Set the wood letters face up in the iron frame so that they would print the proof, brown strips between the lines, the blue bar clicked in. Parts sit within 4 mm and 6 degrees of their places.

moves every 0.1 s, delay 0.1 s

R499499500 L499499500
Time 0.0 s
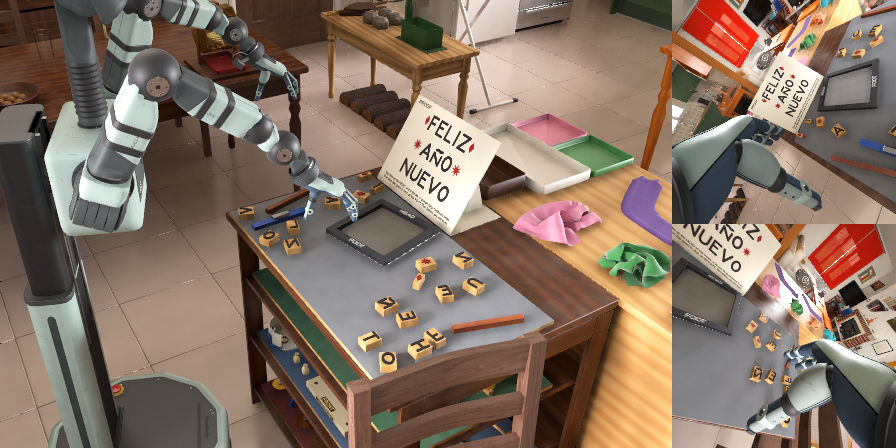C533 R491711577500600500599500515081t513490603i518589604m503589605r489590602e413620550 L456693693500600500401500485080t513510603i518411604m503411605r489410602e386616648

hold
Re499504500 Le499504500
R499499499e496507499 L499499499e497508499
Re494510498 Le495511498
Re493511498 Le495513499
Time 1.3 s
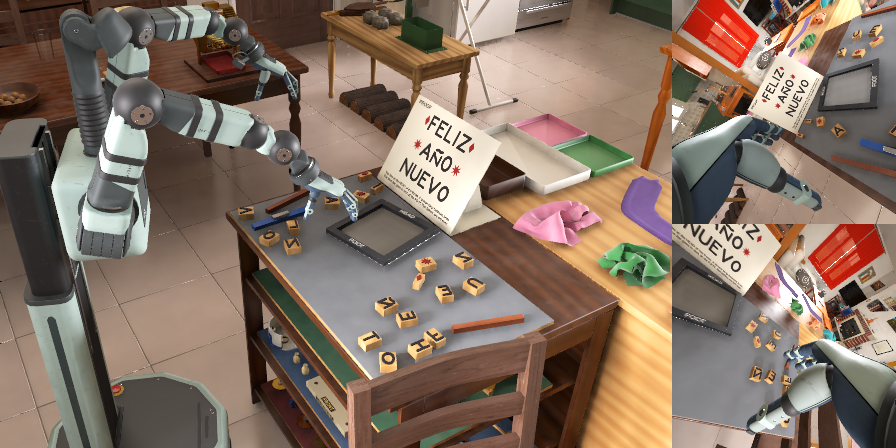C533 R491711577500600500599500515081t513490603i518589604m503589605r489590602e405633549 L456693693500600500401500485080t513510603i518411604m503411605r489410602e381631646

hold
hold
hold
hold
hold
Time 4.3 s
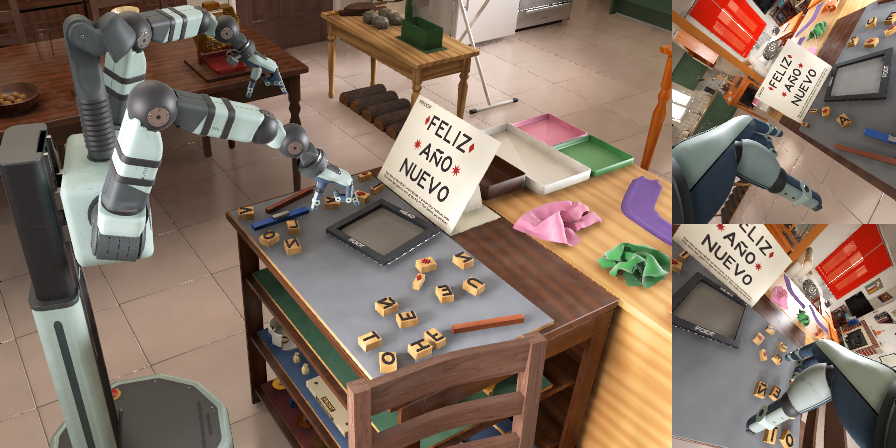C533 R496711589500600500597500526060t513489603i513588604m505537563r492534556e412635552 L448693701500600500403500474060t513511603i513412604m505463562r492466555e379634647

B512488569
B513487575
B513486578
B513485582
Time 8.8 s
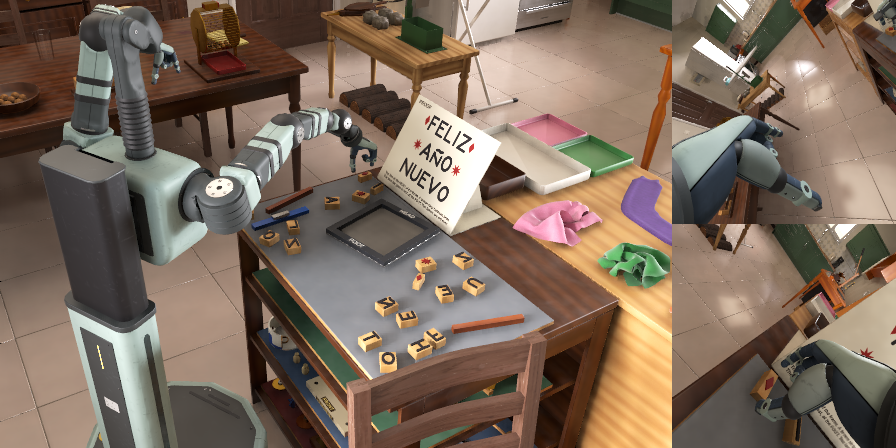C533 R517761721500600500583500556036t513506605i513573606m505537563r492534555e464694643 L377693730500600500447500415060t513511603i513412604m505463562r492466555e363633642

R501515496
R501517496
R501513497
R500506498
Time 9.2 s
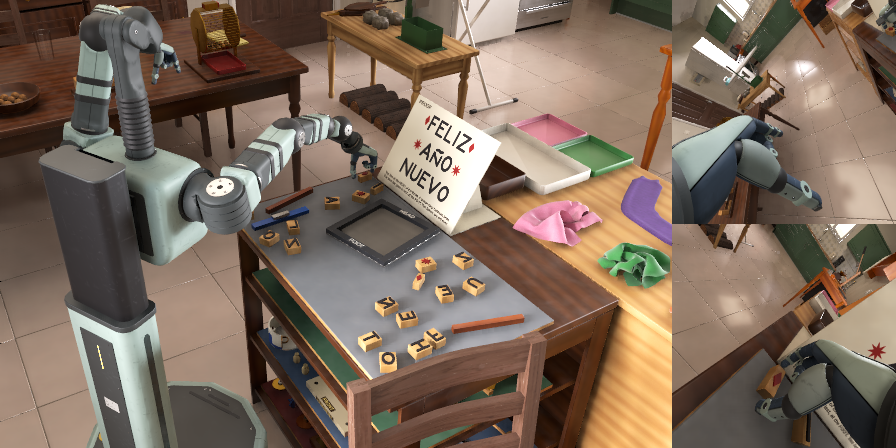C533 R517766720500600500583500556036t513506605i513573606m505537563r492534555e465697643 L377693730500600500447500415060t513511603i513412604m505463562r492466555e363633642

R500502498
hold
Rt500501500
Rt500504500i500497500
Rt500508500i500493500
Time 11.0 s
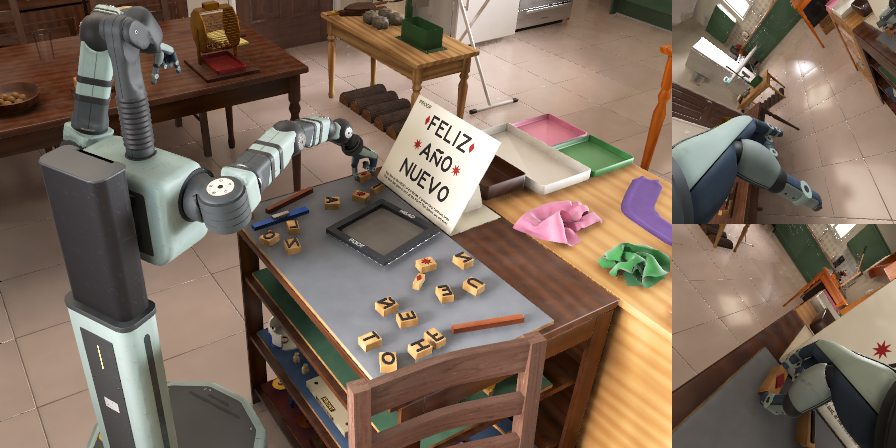C533 R517767720500600500583500556023t513515604i513564605m505537556r492534550e465699644 L377693730500600500447500415060t513511603i513412604m505463562r492466555e363633642

R500468488500499500500
R502466476500498500500m500501498r500501499
R505476459500496500500
R507490445500494500500
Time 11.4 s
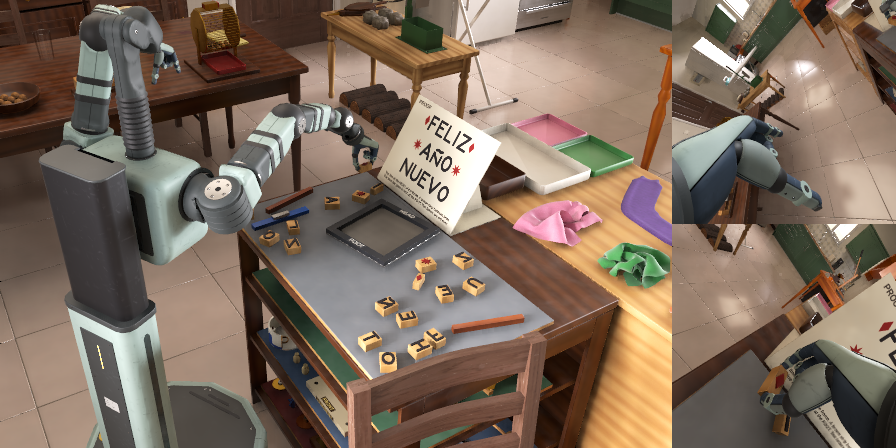C533 R518758717500600500583500556023t513515604i513564605m505537554r492534548e466684640 L377693730500600500447500415060t513511603i513412604m505463562r492466555e363633642

R507498437500494500500
R506500434500493501500r500501499
R506500435499493501500
R506501438499494501500
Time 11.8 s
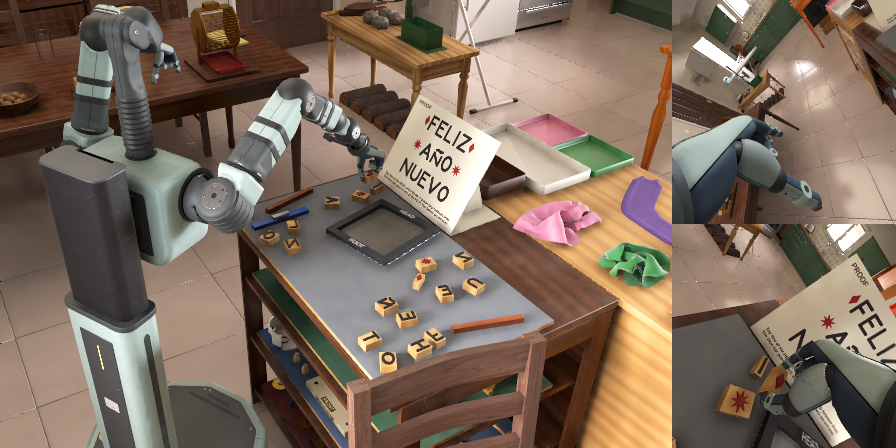C533 R521753691500600501577499564024t513515604i513564605m505538553r492535548e473663624 L377693730500600500447500415060t513511603i513412604m505463562r492466555e363633642

R504503451499495500500
R501506468500497500500
R499509485
R499511495
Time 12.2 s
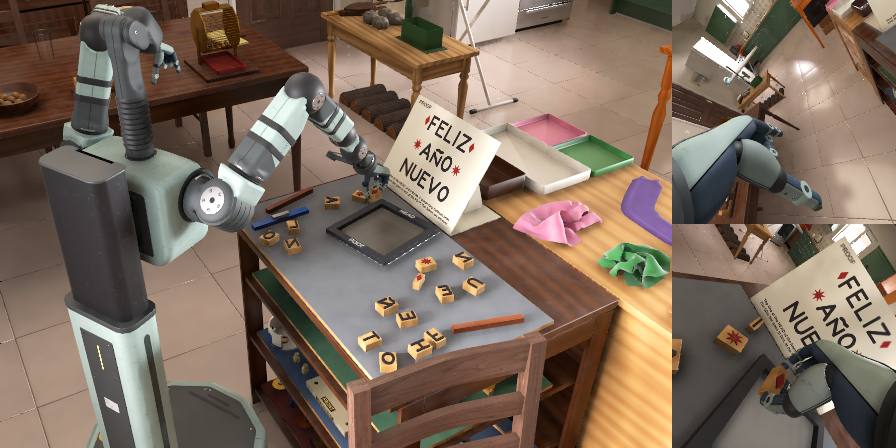C533 R522755671500600501572499570024t513515604i513564605m505538553r492536547e478656611 L377693730500600500447500415060t513511603i513412604m505463562r492466555e363633642

R500508499
R500503500
hold
hold
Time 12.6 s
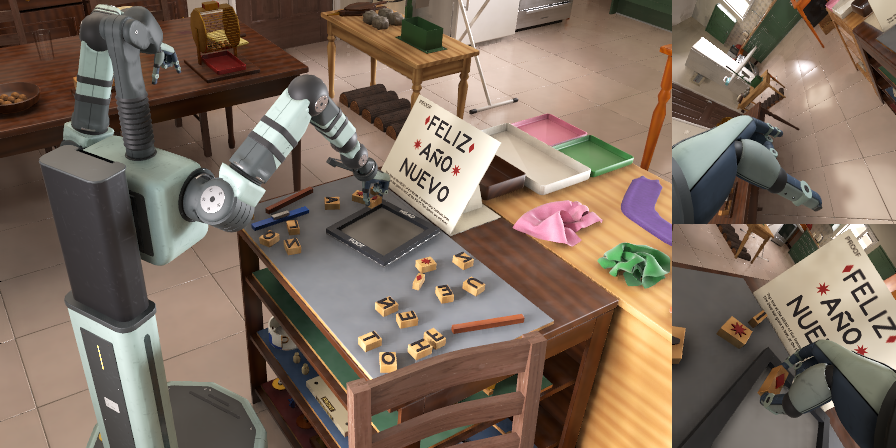C533 R522758670500600500572500569024t513515604i513564605m505538553r492536547e479657612 L377693730500600500447500415060t513511603i513412604m505463562r492466555e363633643

hold
hold
hold
R499500500500499500500
R501500500
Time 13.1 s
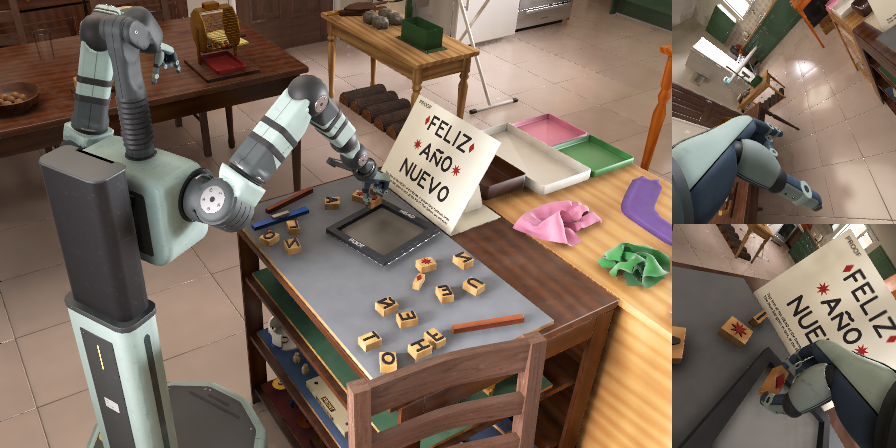C533 R522758670500600500572500570024t513515604i513564605m505538553r492536547e479657612 L377693730500600500447500415060t513511603i513412604m505463562r492466555e363633642

R505502501499500501500
R506506501
R503510501499501500500
R500512500
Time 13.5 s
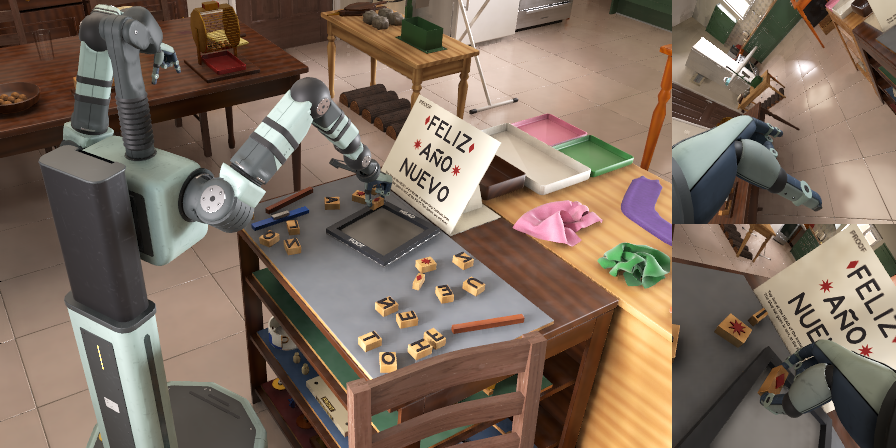C533 R524760670499600499572501570024t513515604i513564605m505538553r492536547e480659613 L377693730500600500447500415060t513511603i513412604m505463562r492466555e363633642

R498511500
R498508501
R496505503
R495503504
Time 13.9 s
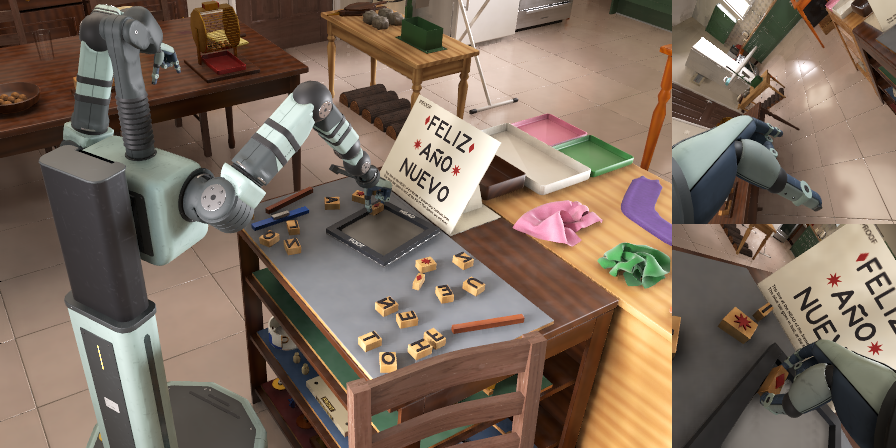C533 R524765671499600499572502569024t513515604i513564605m505538553r492536547e481662615 L377693730500600500447500415060t513511603i513412604m505463562r492466555e363633642

R497503502
R499503501
R499502500
hold
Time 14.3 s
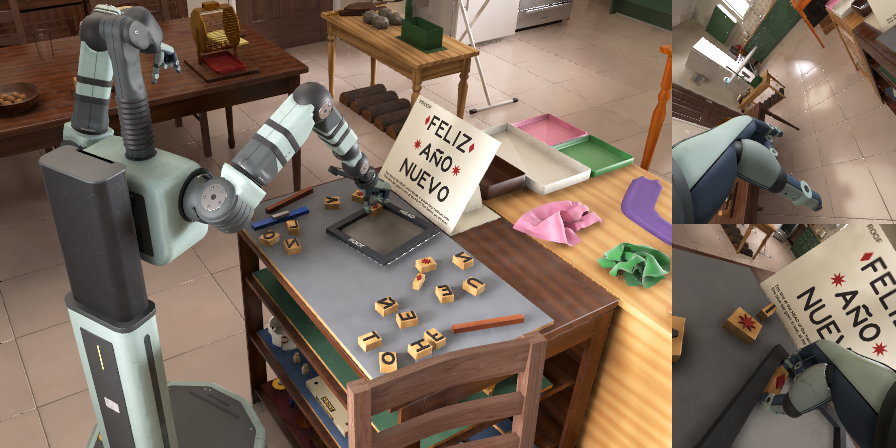C533 R523766672499600499572502569024t512515604i512564605m505538553r492536547e481663616 L377693730500600500447500415060t513511603i513412604m505463562r492466555e363633642

hold
Rt502507499i501493499
Rt500501500i500499500
Rt500499500i500501500
hold
Rt500499500i500501500
Rt500499500
Rt500497500i500502500
Ri500503500
Ri500502500
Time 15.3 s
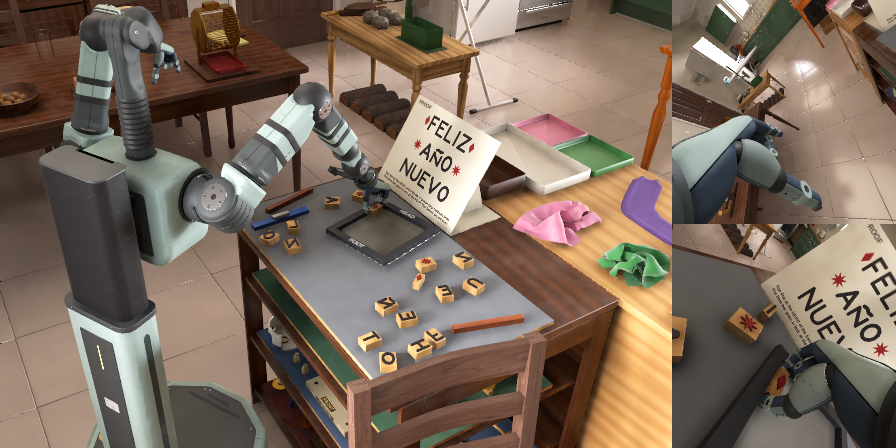C533 R523766672499600499572501569029t512511604i512568605m505538553r492536547e481663617 L377693730500600500447500415060t513511603i513412604m505463562r492466555e363633642

hold
R500495500
R500486500
R502478499500501500500t501499500m500499502r500499502
R504477495500504500500m500500505r500498505
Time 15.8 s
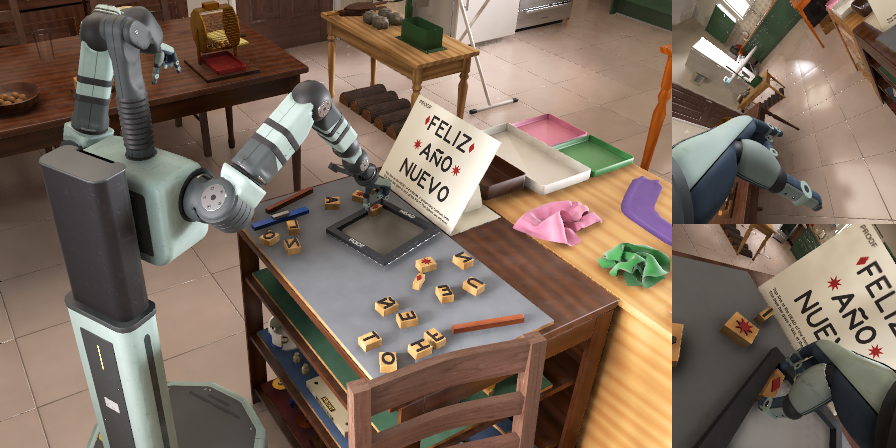C533 R523763672499600499572501569030t512510604i512569605m505538553r492536547e480662616 L377693730500600500447500415060t513511603i513412604m505463562r492466555e363633642

R509478490500509500500m500500505r500498505
R516480482500515500500t500499500m500500505r500499505
R523486473500522500500t500499500i500501500m500500504r500500504
R529493464500529500500t500499500m500499504r500500503
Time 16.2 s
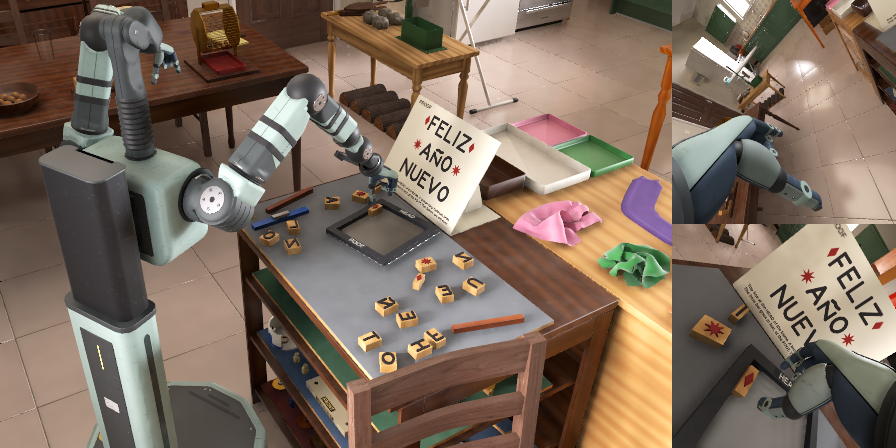C533 R529754667499600499583501556031t513509604i512569605m505537559r492534553e478657612 L377693730500600500447500415060t513511603i513412604m505463562r492466555e363633642

R532498458500534500500t500498500i500502500
R534499457500536499500
R537499457499537499500
R538499458500536499500
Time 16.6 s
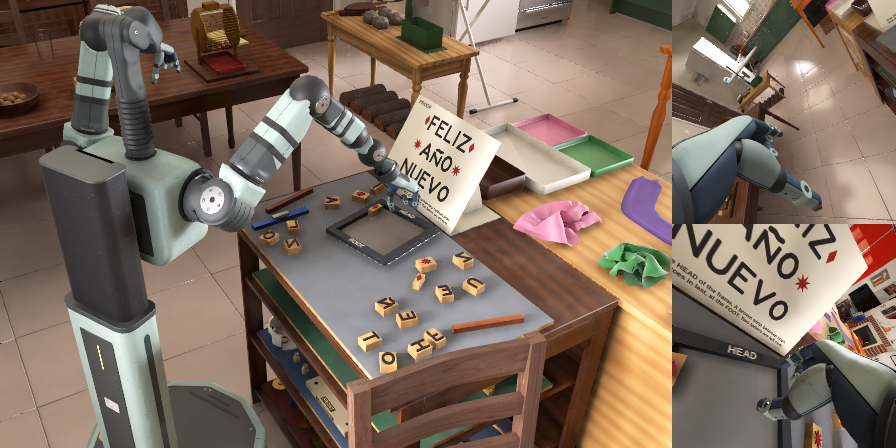C533 R541753652499600500599501516033t512508604i512571605m505536562r492534555e480657610 L377693730500600500447500415060t513511603i513412604m505463562r492466555e363633642

R539500457500536499500t500499500i500501500
R539499458500536500500
R539498459499537500500t500499500i500501500
R537499462499536499500t500499500
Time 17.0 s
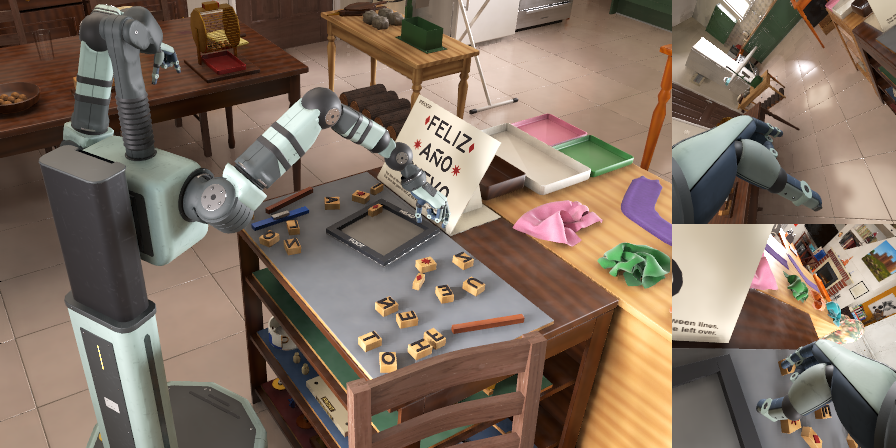C533 R557753634499600501593501464034t512507604i512571605m505536562r492534555e486664611 L377693730500600500447500415060t513511603i513412604m505463562r492466555e363633642

R532502466499532499500t500498500i500501500
R526506469500527499500
R520508474500521499500
R513509482500513499500
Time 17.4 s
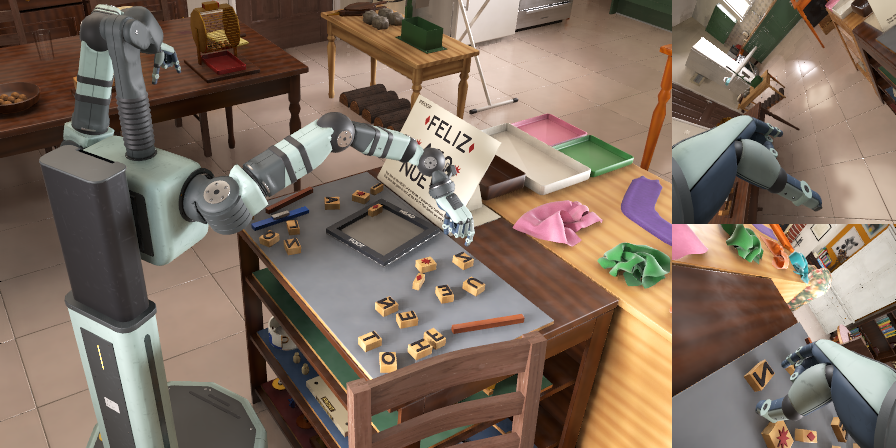C533 R571755619499600500566500425036t512506604i512572605m505536562r492534555e493680614 L377693730500600500447500415060t513511603i513412604m505463562r492466555e363633642

R506510491500507500500
R500510496
R498509499
R497505500
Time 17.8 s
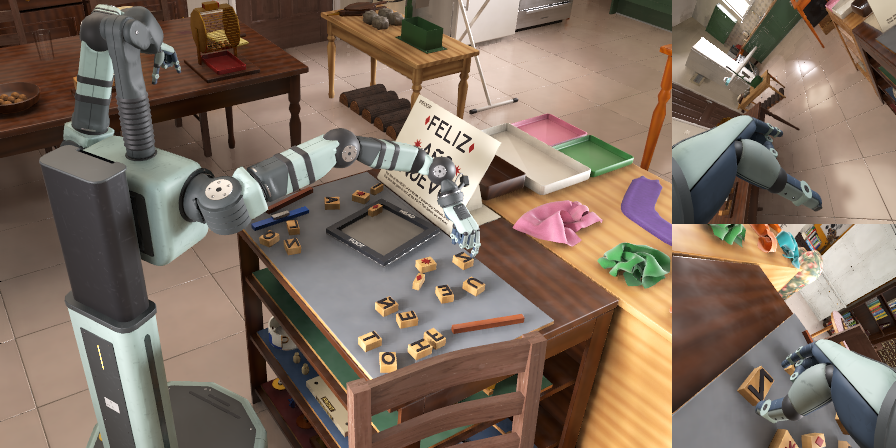C533 R575760614500600500555500416036t512505604i512572605m505536562r492534555e496690614 L377693730500600500447500415060t513511603i513412604m505463562r492466555e363633642

hold
hold
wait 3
R498499501
hold
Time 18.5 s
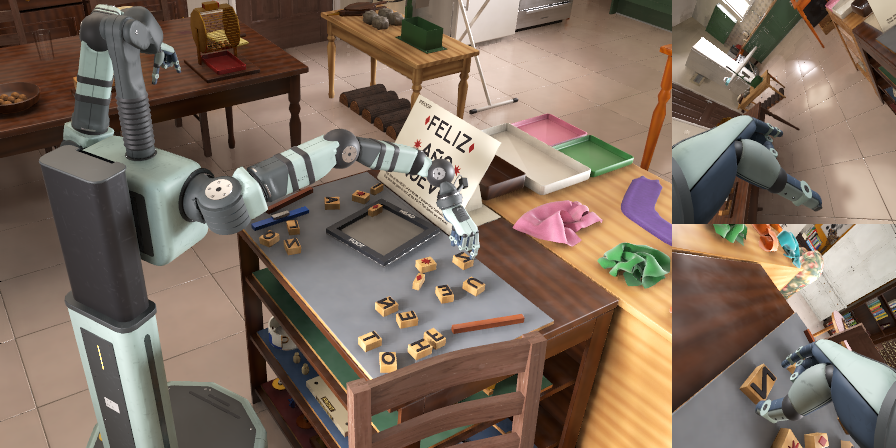C533 R575761614500600500555500417036t512505604i512572605m505536562r492534555e496691614 L377693730500600500447500415060t513511603i513412604m505463562r492466555e363633642

hold
hold
R499501503
R500504506500499499500
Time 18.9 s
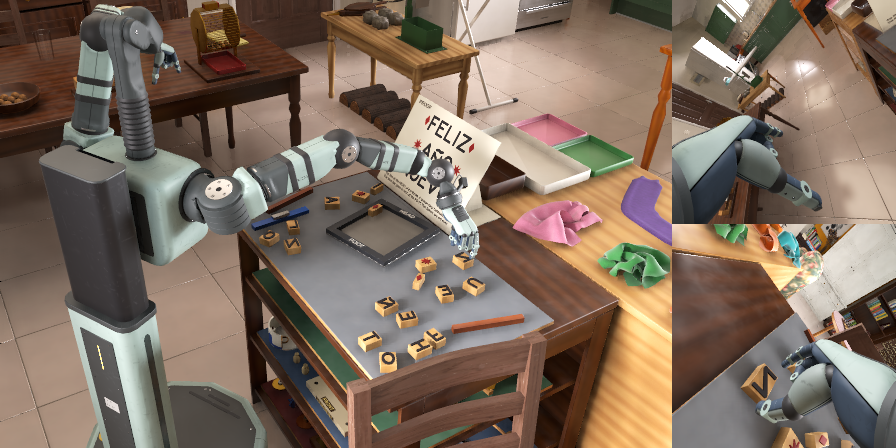C533 R575761614500600500555500417036t512505604i512572605m505536562r492534555e496691615 L377693730500600500447500415060t513511603i513412604m505463562r492466555e363633642

R500508505
R500510501
R499511499
R499511499
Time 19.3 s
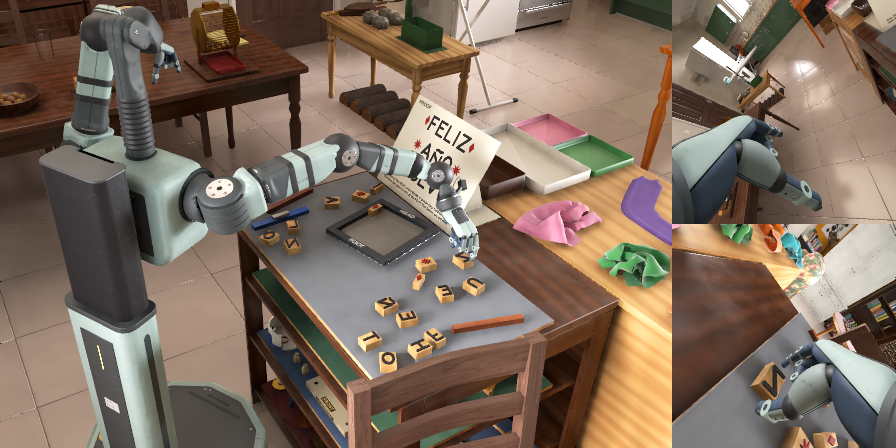C533 R575764616500600500556500417036t512505604i512572605m505536562r492534555e496695616 L377693730500600500447500415060t513511603i513412604m505463562r492466555e363633642

R499507499
hold
hold
Rt500502500i500497500
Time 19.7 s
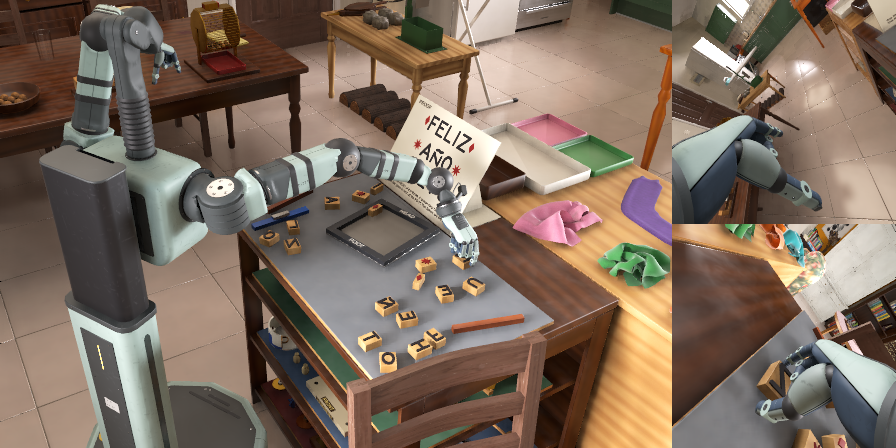C533 R576768616500600500556500417036t512505604i512572605m505536562r492534555e497697616 L377693730500600500447500415060t513511603i513412604m505463562r492466555e363633642

R498499500t500506500i500494500
Rt500509500i500491500
Rt500511500i500495500
Rt500504500i500495500
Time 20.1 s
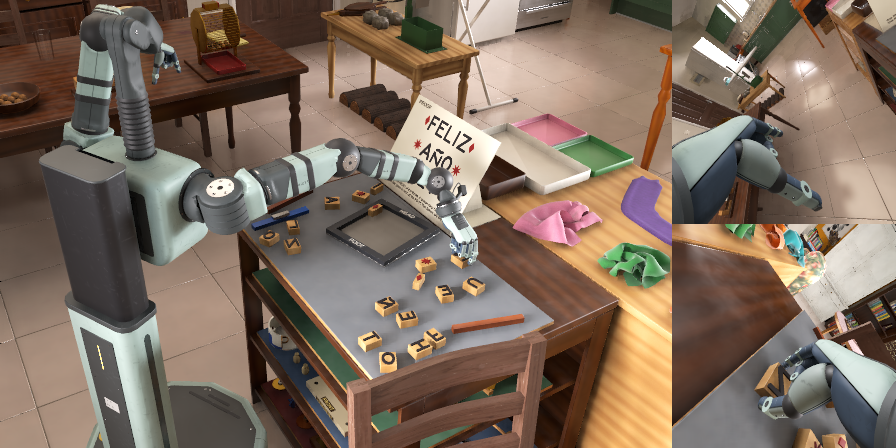C533 R576768616500600500556500417026t512512604i512566605m505536562r492534555e497697616 L377693730500600500447500415060t513511603i513412604m505463562r492466555e363633642

Rt501499500i501498500
Rt501503499i501492499m500500499r500500499
Rt501510499i502488499m500500497r500500497
Rt500512498i501488498
